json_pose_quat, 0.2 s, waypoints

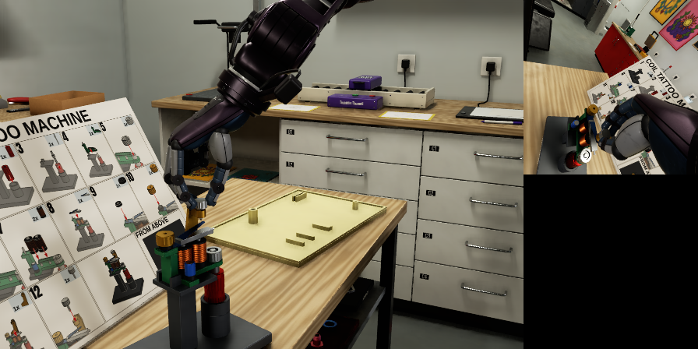R 595 34 196, 0 0 -100, 99 11 0, 8, tips 13 29 104, 20 50 105, 6 49 104, -8 34 48, -18 34 44. Base. Camera 551 677 402, -4 -96 -27, -100 4 0
{"arm": {"position": [0.595, 0.034, 0.196], "rotation": [0.002, -0.666, -0.746, 0.000], "gripper": 0.008, "thumb": [0.013, 0.029, 0.104], "index": [0.020, 0.050, 0.105], "middle": [0.006, 0.049, 0.104], "ring": [-0.008, 0.034, 0.048], "little": [-0.018, 0.034, 0.044]}, "base": [0.000, 0.000, 0.000]}

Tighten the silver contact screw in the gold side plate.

{"arm": {"position": [0.595, 0.035, 0.197], "rotation": [0.002, -0.794, -0.608, 0.000], "gripper": 0.000, "thumb": [0.014, 0.034, 0.102], "index": [0.019, 0.047, 0.104], "middle": [0.006, 0.047, 0.103], "ring": [-0.008, 0.035, 0.048], "little": [-0.018, 0.034, 0.043]}}
